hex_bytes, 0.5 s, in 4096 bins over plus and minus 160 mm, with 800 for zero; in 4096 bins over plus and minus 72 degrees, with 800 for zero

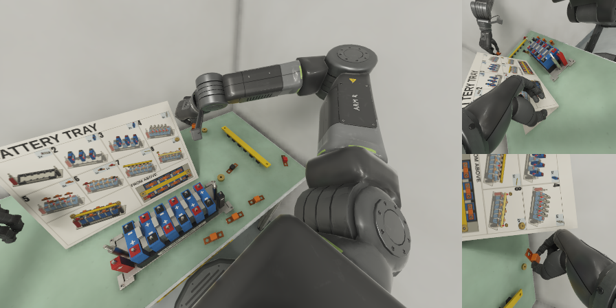R -119 355 464, 12 86 49, -97 0 24, 5, tips 15 32 124, 16 59 125, 6 45 63, -10 42 56, -22 41 51. L -467 376 84, 0 100 0, -89 0 -45, 23, tips 15 -28 124, 24 -66 125, 6 -65 125, -10 -40 66, -21 -39 59. Base. Head -42 45. Camera 531, 3 74 67, 100 -4 0

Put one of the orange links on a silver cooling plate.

D0178A56A8DA7FA988FFF800800800800800800800800800800800800800800800800805802800800800C47800800800800800800800800800800800800800800800800800800800800
